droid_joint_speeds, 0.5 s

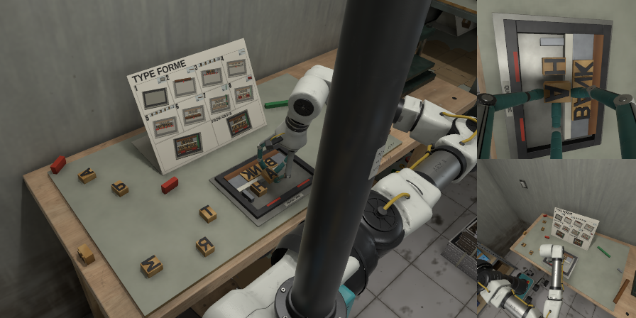R joints 109 96 -100 122 -95 85 -122, 399 -412 71, 22 -1 -98, 82 -54 19, 27, tips 0 -27 199, 25 15 199, -3 1 198. Torso joints 327. Base. Camera -116 242 854, 53 -52 -67, -66 -75 5

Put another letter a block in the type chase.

[-0.05, 0.11, -0.06, -0.01, 0.04, -0.18, -0.12, 0.93, 0.000, 0.000, 0.000, 0.000, 0.000, 0.000, 0.000, 0.000, 0.000, 0.000, 0.000, 0.000, 0.000]
